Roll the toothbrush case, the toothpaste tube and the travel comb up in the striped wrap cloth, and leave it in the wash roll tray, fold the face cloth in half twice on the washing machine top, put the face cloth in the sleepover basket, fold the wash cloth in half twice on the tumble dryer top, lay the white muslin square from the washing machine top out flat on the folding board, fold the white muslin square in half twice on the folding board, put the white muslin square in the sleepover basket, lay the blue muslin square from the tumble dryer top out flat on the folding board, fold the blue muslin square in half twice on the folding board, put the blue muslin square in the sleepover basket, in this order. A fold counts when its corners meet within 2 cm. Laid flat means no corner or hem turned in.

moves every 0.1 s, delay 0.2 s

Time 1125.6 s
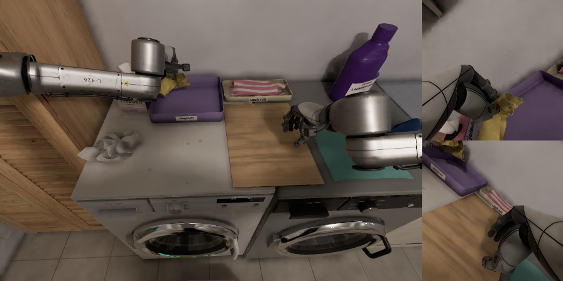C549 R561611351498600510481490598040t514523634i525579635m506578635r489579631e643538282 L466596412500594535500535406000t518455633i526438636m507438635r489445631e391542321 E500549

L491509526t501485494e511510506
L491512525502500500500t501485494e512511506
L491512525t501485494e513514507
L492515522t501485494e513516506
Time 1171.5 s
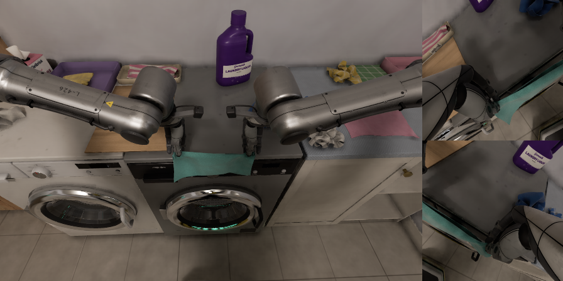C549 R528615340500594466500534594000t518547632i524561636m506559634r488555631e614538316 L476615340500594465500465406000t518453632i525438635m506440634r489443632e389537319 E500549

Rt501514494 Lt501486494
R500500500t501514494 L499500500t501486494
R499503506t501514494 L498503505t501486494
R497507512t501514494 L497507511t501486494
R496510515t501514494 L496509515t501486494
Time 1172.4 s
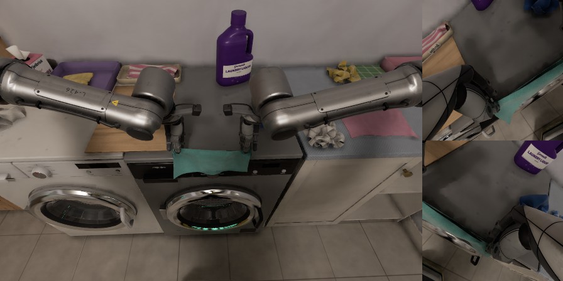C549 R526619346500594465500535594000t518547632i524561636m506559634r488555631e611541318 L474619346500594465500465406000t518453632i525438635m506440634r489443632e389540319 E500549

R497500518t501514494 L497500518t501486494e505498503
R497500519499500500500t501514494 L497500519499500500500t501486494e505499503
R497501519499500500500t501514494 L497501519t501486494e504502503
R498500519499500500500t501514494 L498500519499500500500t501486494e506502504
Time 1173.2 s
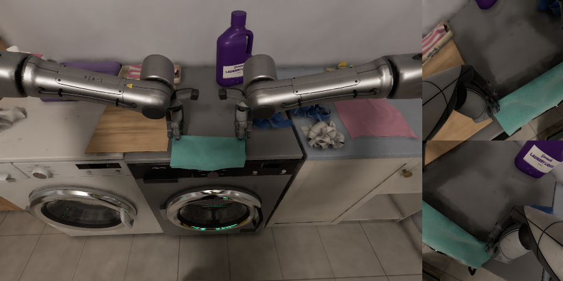C549 R524622362500592462500538592000t518547632i524561636m506559634r488555631e605542322 L473622362500592461500461408000t518453632i525438635m506440634r489443632e393540321 E500549

R500502518499500500500t501514494 L500501518t501486494
R500502519t501514494 L500501519t501486494
R500502519t501514494e487500506 L500502518499500500500t501486494
R500503518499501500500t501514494e487502506 L500503518t501486494e512503506
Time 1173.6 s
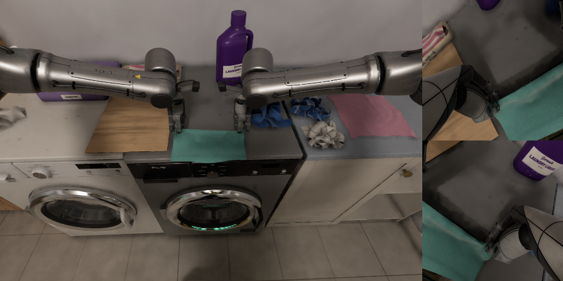C549 R524622370500592460500540592000t518547632i524561636m506559634r488555631e601543323 L473622370500591459500459409000t518453632i525438635m506440634r489443632e397541323 E500549

R500503517498501500500t501514494 L500503518498499500500t501486494
R500503518498500500500t501514494 L500503518498500500500t501486494
R500505517498500500500t501514494 L500505518498500500500t501486494
R500504518498500500500t501514494 L500504519498500500500t501486494
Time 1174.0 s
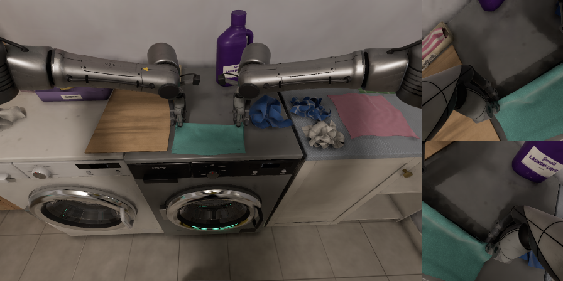C549 R524624378500591458500542591000t518547632i524561636m506559634r488555631e596544326 L473624378500590457500457410000t518453632i525438635m506440634r489443632e402543326 E500549

R500505517t501514494 L500505518t501486494
R500506516503500500500t501514494 L500506516503500500500t501486494
R500506514506500500500t501514494 L500507514506500500500t501486494
R500504508t501514494 L500504507t501486494
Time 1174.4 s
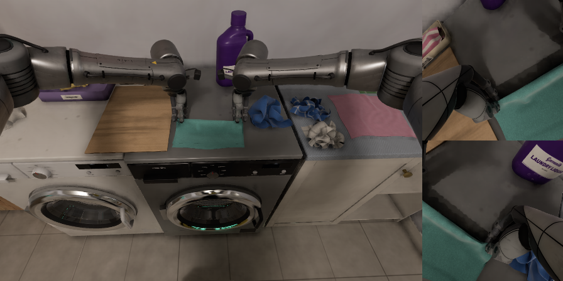C549 R524626386500589454500546589000t518547632i524561636m506559634r488555631e591547328 L473627386500589454500454411000t518453632i525438635m506440634r489443632e408546328 E500549

Rt501514494 Lt501486494
Rt501514494 L500499499501500500500t501486494
Rt501514494 Lt501486494
R500498498501500500500t501514494 L500498498501500500500t501486494
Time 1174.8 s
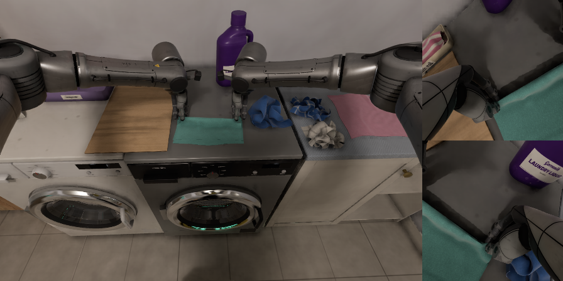C549 R524629390500591459500541591000t518547632i524561636m506559634r488555631e589549328 L473629391500591458500458409000t518453632i525438635m506440634r489443632e409547328 E500549

R500492495503500500500t501514494 L499493495502500500500t501486494
R500486492504500500500t501514494 L499487492504500500500t501486494
R501483490504500499500t501514494 L500483490505500500500t501486494
R501483490504500499500t501514494 L500483489505500500500t501486494
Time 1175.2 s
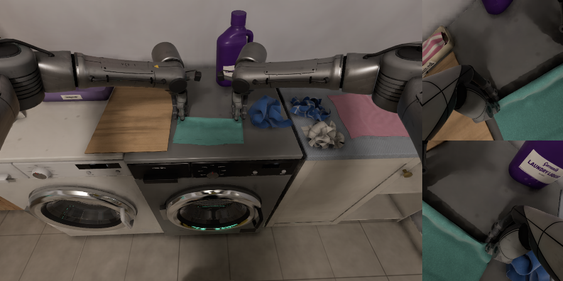C549 R524628390500592460500540592000t518547632i524561636m506559634r488555631e591548328 L473628390500591460500460409000t518453632i525438635m506440634r489443632e408547328 E500549

R501485490505500500500t501514494e508488497 L500485489505500499500t501486494e490490495
R500485489506500500500t501514494e509489496 L499485489506500499500t501486494
R500485488507500500500t501514494 L500485488506500500500t501486494
R500485487507500500500t501514494 L500485487507500500500t501486494
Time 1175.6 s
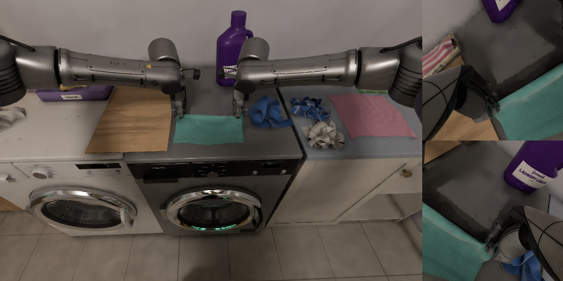C549 R524621387500594467500533594000t518547632i524561636m506559634r488555631e595543326 L473621387500594467499467406000t518453632i525438635m506440634r489443632e402542326 E500549

R501486486507500500500t501514494 L501486486507500500500t501486494
R500487487507500500500t501514494 L500487487507500500500t501486494
R500492491t501514494 L500492492t501486494
Rt501514494 Lt501487494
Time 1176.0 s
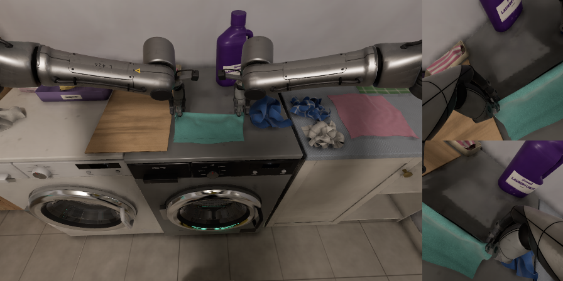C549 R524615382501597478500522597000t518547632i524561636m506559634r488555631e601540324 L473615382500597477499477403000t518453632i525438635m506440634r489443632e397539323 E500549

Rt501514494 Lt501487494
Rt501514494 Lt501486494
Rt501514494 Lt501486494
R500498498t501514494 L500498497t501486495
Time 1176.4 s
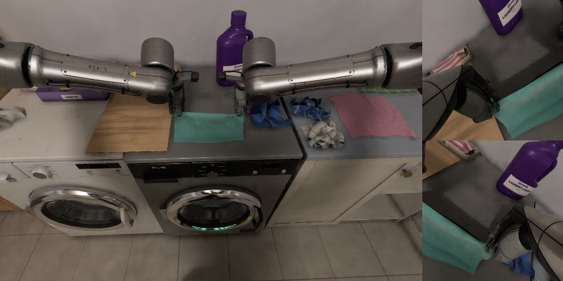C549 R524613380501598481501519598000t518547632i524561636m506559634r488555631e602539323 L473614381500598480500480402000t518453632i525439635m506440634r489443632e395538322 E500549

R500496496501500500500t501514494 L500495496501500500500t501486494
R500493494502500500500t501514494 L500493494502500500500t501486494
R500492493502500500500t501514494 L500492493502500500500t501487494
R500492493502500500500t501514494 L500492492502500500500t501487494
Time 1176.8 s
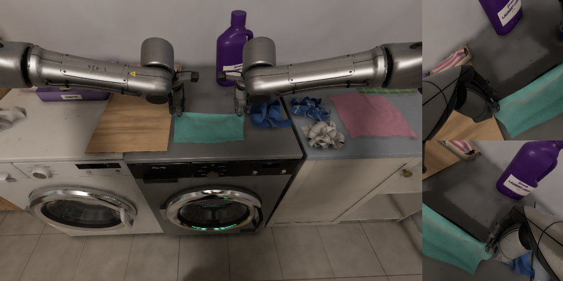C549 R524613380501598481500519598000t518547632i524561636m506559634r488555631e602539323 L473613380500598481499481402000t518452632i525438635m506440634r489443632e395538322 E500549

R500492493502499500500t501514494 L499492493502500500500t501487494
R499493494t501514494 L499493493502500500500t501487494
R499496495501500501500t501514494 L500495495t501486495
R500498498t501514494 Lt501486495
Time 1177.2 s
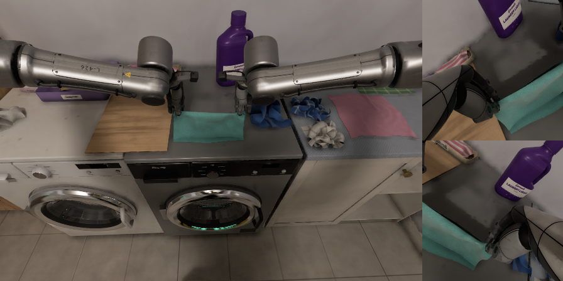C549 R524610378501599484500516599000t518547632i524561636m506559634r488555631e604538322 L473610378500599484499484401000t518453632i525438635m506440634r489443632e393536321 E500549

R501499499500500500500t501514494 Lt501486494
Rt501514494 Lt501487494r500501500
Rt501514494 Lt501487494m500505498
Rt501514494 Lt501486494
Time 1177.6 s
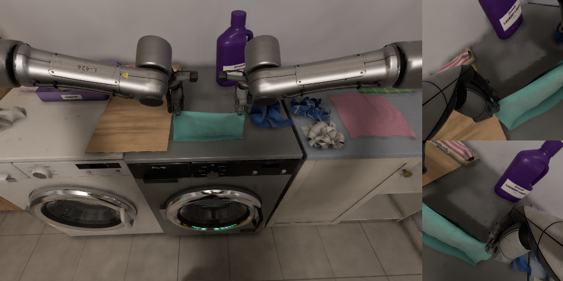C549 R524609377500599485500515599000t518547632i524560636m506559634r488555631e605538321 L473609377501599485500485401000t518452632i525438635m506439635r489443632e392536320 E500549

R500500499t501514494 L500500500t501486494
R500505503497500500500t501514494 L500505504497500500500t501486494
R501510508494500500500t501514494 L500510508495500500500t501486494
R501512511493500500500t501514494 L500512511493500500500t501486494
R501512511494500499500t501514494 L501512511493500501500t501486494
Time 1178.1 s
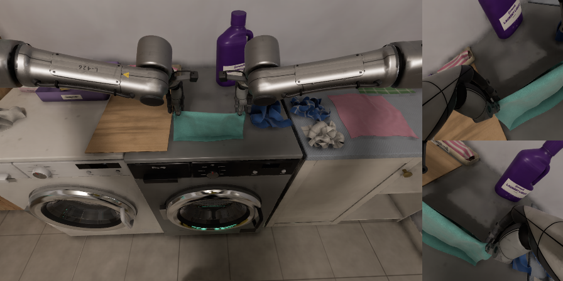C549 R524610377500599483500517599000t518547632i524561636m506559634r488555631e604538322 L473610378500599483500483401000t518452632i525438635m506440635r489444632e393536321 E500549

R500512510494500499500t501514494 L501512510494500501500t501486494
R500512510494500500500t501514494 L500512510495500500500t501486494
R500511510494501500500t501514494e485504507 L499511511494500500500t501486494
R500511511495500500500t501514494 L500511511494500500500t501486494
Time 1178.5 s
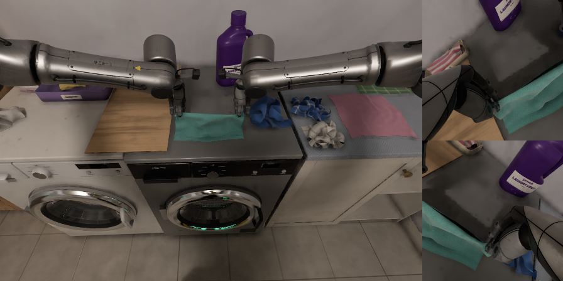C549 R524615382501596473500527596000t518547632i524561636m506559634r488555631e600540324 L473616382500596473500473404000t518452632i525438635m506440635r489444632e398539323 E500549

R500511511495500500500t501514494 L500512511495500500500t501486494
R500511510495500500500t501514494 L500512510496500500500t501486494
R500511510497500500500t501514494 L500512509497500500500t501486494e514509506
R500512509498500500500t501514494 L500512509498500500500t501486494e514508506
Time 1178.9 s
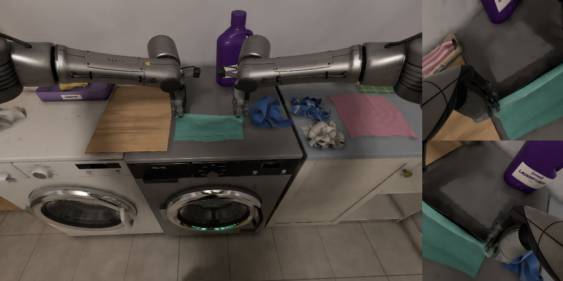C549 R524621386501594465500535594000t518547632i524561636m506559634r488555631e594542326 L473621387500593464500464407000t518453632i525438635m506440635r489444632e403542326 E500549

R500513509t501514494 L500512510498500500500t501486494
R500511508499500500500t501514494 L500511509t501486494
R500507504t501514494 L500507505499500500500t501486494
R500502501t501514494 Lt501486494
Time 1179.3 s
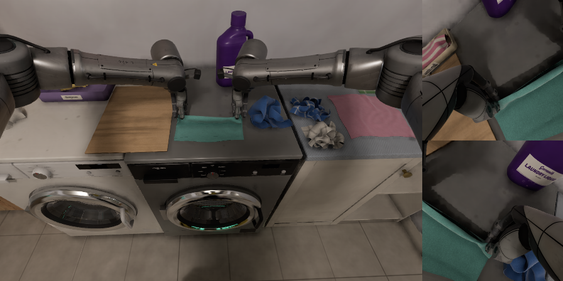C549 R524627391500592460500540592000t518547632i524561636m506559634r488555631e590547328 L473627391500592460500460408000t518453632i525438635m506440635r489444632e408546328 E500549

Rt501514494 Lt501486494
Rt501514494 Lt501486494
Rt501514494 L500499498501499500500t501486494
Rt501514494 Lt501486494
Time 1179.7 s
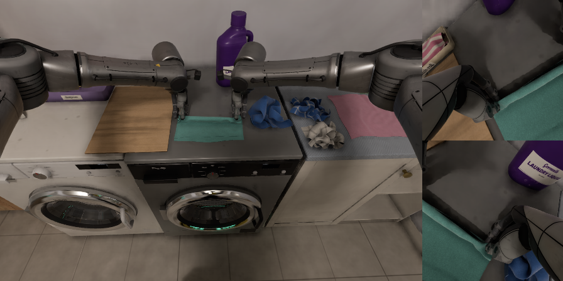C549 R524629392500591460500540591000t518547632i524561636m506559634r488555631e588548329 L473629392500591459499459409000t518453632i525438635m506440635r489444632e410547329 E500549

R500499500t501514494 L500500500t501486494
R500500502t501514494 L500500502t501486494
R500500503t501514494 L500500503t501486494
R500501503t501514494 L500500503t501486494
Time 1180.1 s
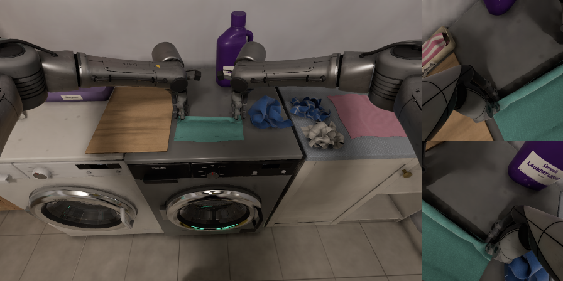C549 R524629392501592460500540592000t518547632i524561636m506559634r488555631e588548329 L473629393500591459500459409000t518453632i525438635m506440635r489444632e410547329 E500549

R500500503t501514494 L500500503t501486494
R500500503499501500500t501514494 L499500503t501486494
R500500502t501514494 L499500502t501486494
R500499501500500500500t501514494 L500499500t501486494
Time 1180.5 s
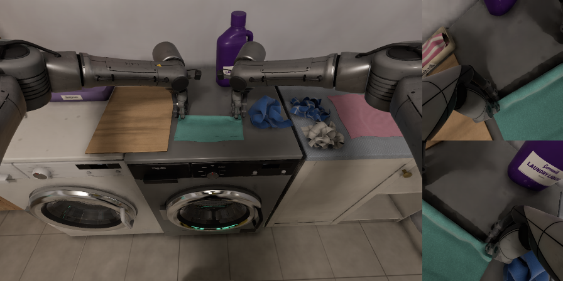C549 R524629394500592460500540592000t518547632i524561636m506559634r488555631e587549329 L473630394500591459500459409000t518453632i525438635m506440635r489444632e411548329 E500549

Rt501514494 Lt501486494
Rt501514494 Lt501486494
Rt501514494 Lt501486494
Rt501514494 Lt501486494
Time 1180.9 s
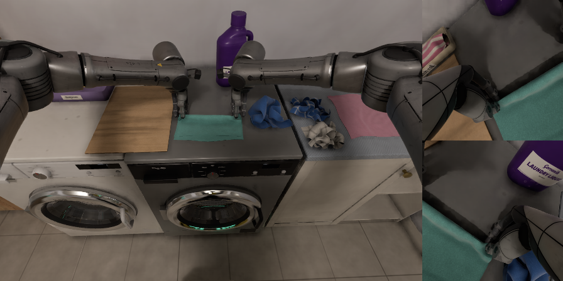C549 R524630395500591459500541591000t518547632i524561636m506559634r488555631e586549329 L473630395500591459500459409000t518453632i525438635m506440635r489444632e412548329 E500549

Rt501513495 Lt501487494
R500499499501500500500t500509497i499491497m500497499r500501500 L499499499501500500500t500491497i498509497m500503499r500498500
R501498499503500500500t499499500i500497498m500501500r500505500 L499498500502501500500t499501500i499503499m500499500r500495500
R501498499504500500500t498490502i500503500m500505501r500508500 L500497500503501500500t498510502i500497500m500496501r500492500
R501498499504500500500t499492502i500501500m500502501r500505500 L500497500503500500500t498509502i500499500m500498501r500495500
R500498499503500501500t498490502i500505501m500505501r500506500 L500497500503500500500t498511502i500495501m500495501r500494500
